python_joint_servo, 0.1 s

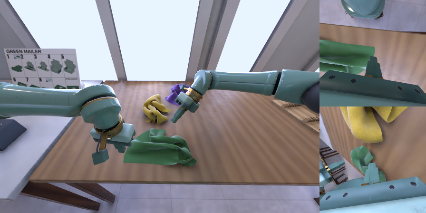R joints 115 29 -112 80 -59 78 -19, 547 -66 66, -32 55 -77, 38 -67 -64, 0. L joints 112 40 -95 130 -121 104 49, 410 134 67, 0 0 -100, 14 99 0, 0. Torso joints 176. Base. Head 0 42. Camera 227 0 434, 74 0 -67, 0 -100 0
right.servo_j([2.008, 0.505, -1.963, 1.399, -1.034, 1.354, -0.330])
right.gripper.move(0.000)
left.servo_j([1.954, 0.705, -1.660, 2.272, -2.107, 1.816, 0.851])
left.gripper.move(0.000)
torso.move(0.176)
base.move(0.000, 0.000, 0.000)
head.move(0.000, 0.732)

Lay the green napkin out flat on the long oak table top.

right.servo_j([2.021, 0.504, -1.975, 1.404, -1.021, 1.348, -0.331])
left.servo_j([1.947, 0.700, -1.658, 2.273, -2.115, 1.816, 0.880])
left.gripper.move(0.040)
torso.move(0.175)
head.move(0.002, 0.733)
